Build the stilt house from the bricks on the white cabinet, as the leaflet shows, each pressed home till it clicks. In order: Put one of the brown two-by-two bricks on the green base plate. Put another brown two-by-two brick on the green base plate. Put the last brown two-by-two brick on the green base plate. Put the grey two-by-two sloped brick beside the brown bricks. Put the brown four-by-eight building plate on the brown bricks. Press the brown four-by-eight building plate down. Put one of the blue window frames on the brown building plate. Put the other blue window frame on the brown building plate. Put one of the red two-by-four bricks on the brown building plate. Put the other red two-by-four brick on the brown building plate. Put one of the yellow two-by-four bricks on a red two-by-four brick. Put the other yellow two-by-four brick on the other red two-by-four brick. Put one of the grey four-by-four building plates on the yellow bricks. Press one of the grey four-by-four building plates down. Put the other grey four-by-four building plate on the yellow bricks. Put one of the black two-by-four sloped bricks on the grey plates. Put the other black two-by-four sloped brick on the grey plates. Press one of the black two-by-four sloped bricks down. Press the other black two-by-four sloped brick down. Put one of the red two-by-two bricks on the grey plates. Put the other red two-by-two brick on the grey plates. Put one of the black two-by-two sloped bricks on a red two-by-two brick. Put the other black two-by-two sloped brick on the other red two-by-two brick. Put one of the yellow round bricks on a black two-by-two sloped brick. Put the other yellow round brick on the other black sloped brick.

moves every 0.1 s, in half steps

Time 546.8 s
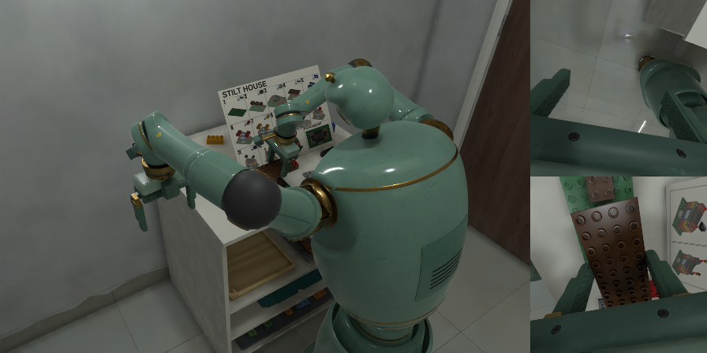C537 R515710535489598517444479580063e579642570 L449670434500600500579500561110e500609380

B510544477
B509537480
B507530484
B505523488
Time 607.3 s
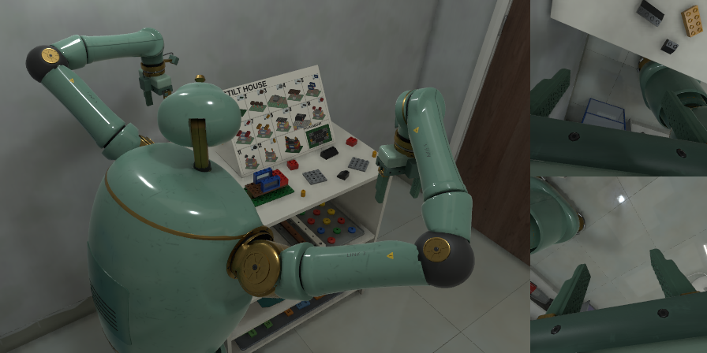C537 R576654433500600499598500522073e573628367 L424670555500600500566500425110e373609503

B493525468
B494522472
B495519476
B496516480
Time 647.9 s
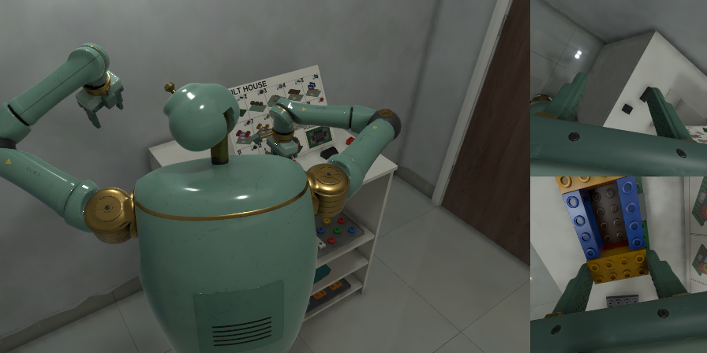C537 R519715538498600501448498585062e588655514 L397654517491590542561471574073e354639454

R500528500
R500528500
hold
R502506499
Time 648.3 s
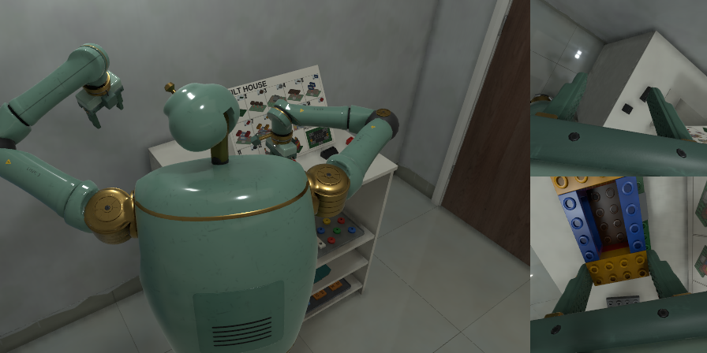C537 R519716538501600501448500586063e587656515 L397654517491590542561471574073e353639454

R502496499
R502494499
hold
hold
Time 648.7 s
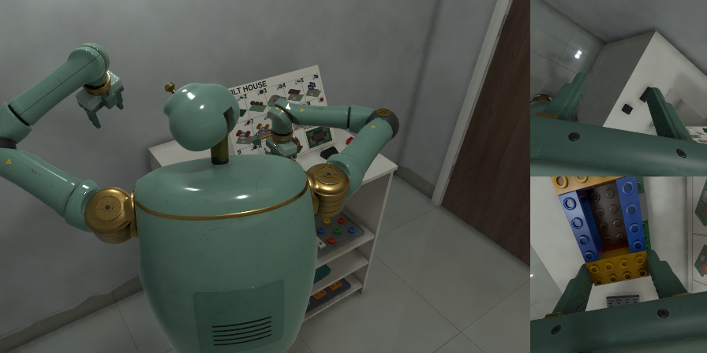C537 R519716538501600500448500586062e587656514 L397654518491590542560471574073e353639454

hold
R499498498500500500514
R499498498500500500510
hold
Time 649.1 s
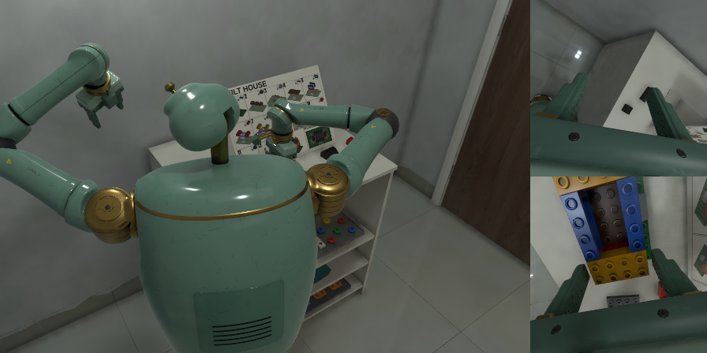C537 R519716538501600501448500586072e587655514 L397654518491590542561471574073e353639454

hold
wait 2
R510474502500502500500
R523456507500504500500
R550470519500506500500
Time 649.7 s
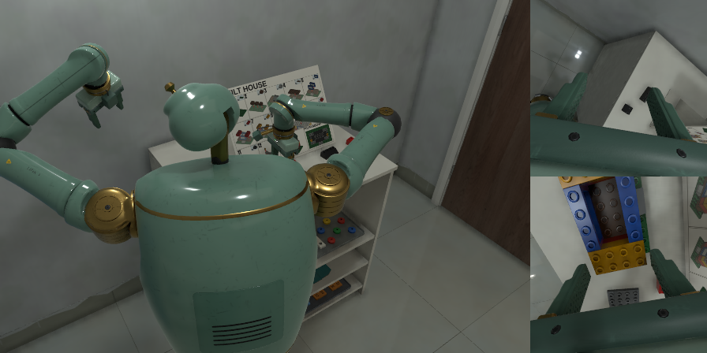C537 R521713538500600501449500586072e589653513 L397654518491590542561471574073e353639454

R572500529500508500509
R586520536500510500500
R586526536500510500500
R584530531499512498500
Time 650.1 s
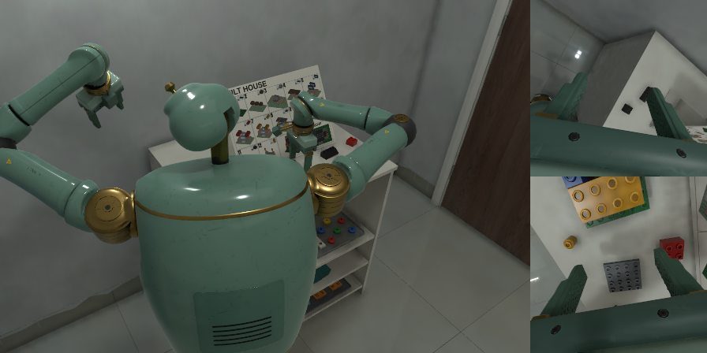C537 R536713544500600500454500589081e598655505 L397654518491590542561471574073e353639454

R578534527501510497500
R557538520502508499500
R537536514502506499500
R518522505
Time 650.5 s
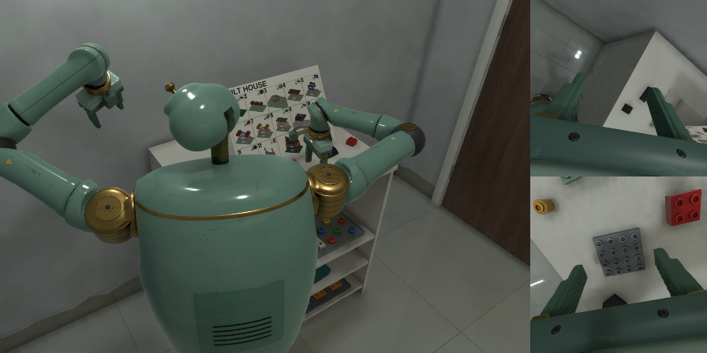C537 R549720550500600500460500592081e602659500 L397654518491590542561471574073e353639454

R505506502
hold
R499500498
R499500498
hold
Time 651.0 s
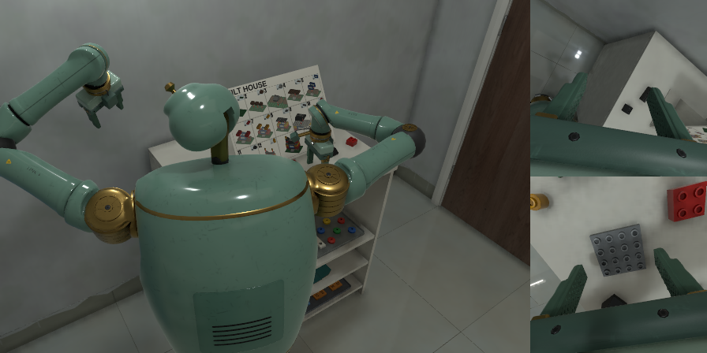C537 R551722550501600501461500592081e603659500 L397654518491590542561471574073e353639454

R499512498
R499534498
R500542500
R500530500
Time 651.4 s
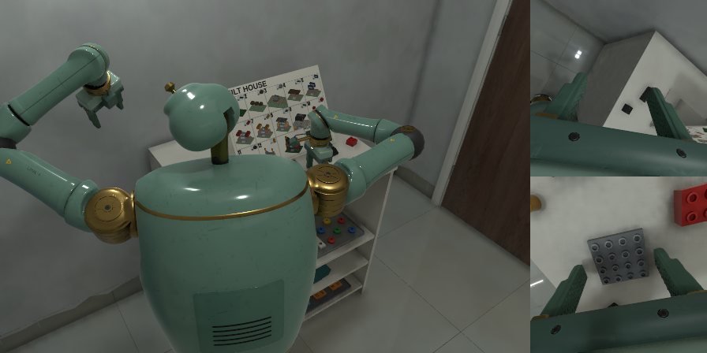C537 R551728550501600500461500592081e602661501 L397654518491590542561471574073e353639454

R500514500
R499504498
hold
hold
